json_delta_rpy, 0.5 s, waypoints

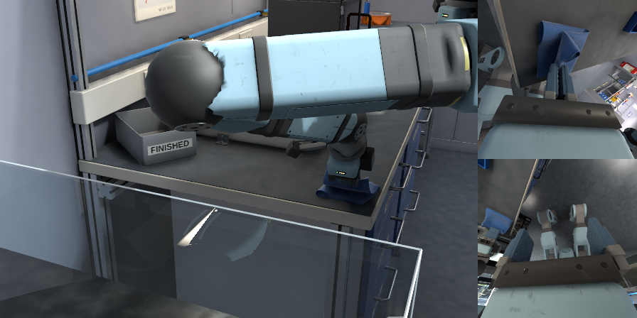R 510 -19 249, 0 0 -100, 0 -100 0, 94. L 405 302 48, 38 -37 -85, 60 -60 53, 4. Camera -410 851 499, 86 -33 -39, -36 -93 0

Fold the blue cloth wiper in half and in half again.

{"right": {"position": {"x": 0.0, "y": -0.1, "z": 0.4}}, "left": {"position": {"x": -2.6, "y": 2.3, "z": -9.8}, "rotation": {"roll": 0.1, "pitch": 0.3, "yaw": 0.0}, "grip": 0.00}}
